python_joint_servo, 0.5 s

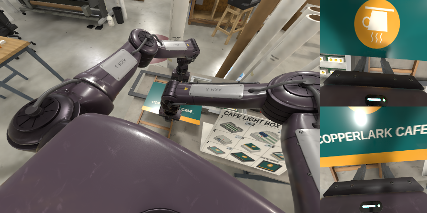R joints 93 -13 -116 89 -63 -3 -2, 357 124 971, 9 2 -100, 25 -97 0, 45. L joints 88 12 -122 41 -70 26 138, 613 192 970, -9 -3 -100, -25 97 0, 42. Torso joints 873. Base. Head 31 60. Camera 114 38 1567, 42 26 -87, 52 -85 0
right.servo_j([1.625, -0.231, -2.020, 1.562, -1.107, -0.045, -0.030])
right.gripper.move(0.045)
left.servo_j([1.530, 0.203, -2.121, 0.724, -1.213, 0.450, 2.409])
left.gripper.move(0.042)
torso.move(0.873)
base.move(0.000, 0.000, 0.000)
head.move(0.550, 1.052)

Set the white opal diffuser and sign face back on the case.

right.servo_j([1.629, -0.229, -2.020, 1.562, -1.107, -0.052, -0.029])
left.servo_j([1.531, 0.203, -2.121, 0.726, -1.219, 0.456, 2.407])
base.move(0.015, -0.004, 0.000)
